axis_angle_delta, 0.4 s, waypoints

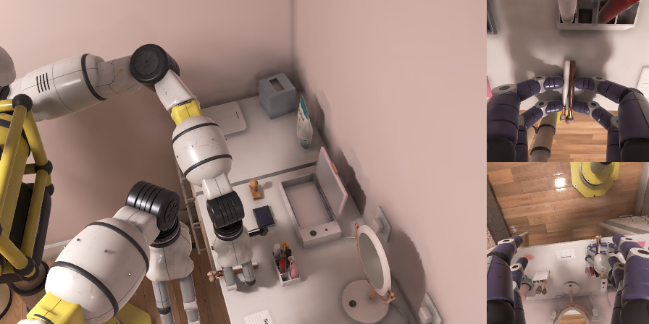R 550 -290 1087, 0 0 -100, -7 100 0, 202, tips 29 -117 235, 29 116 235, -29 116 235, -29 -116 235. L 681 -82 762, 0 0 -100, 17 -99 0, 17, tips 29 23 209, 29 -20 209, -29 -22 210, -29 21 210. Camera 736 -968 2301, 0 66 -75, 99 -9 -7

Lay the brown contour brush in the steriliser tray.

right position: 0.0 0.0 0.0; thumb: 0.0 0.0 0.0; index: 0.0 0.0 0.0; middle: 0.0 0.0 0.0; ring: 0.0 0.0 0.0
left position: 1.1 1.0 9.3; rotation: 0.12 -0.06 -0.99 11.2; gripper: 0.3; thumb: 0.0 -0.2 -0.1; index: 0.0 0.4 -0.2; middle: 0.0 0.5 -0.2; ring: 0.0 -0.6 -0.2
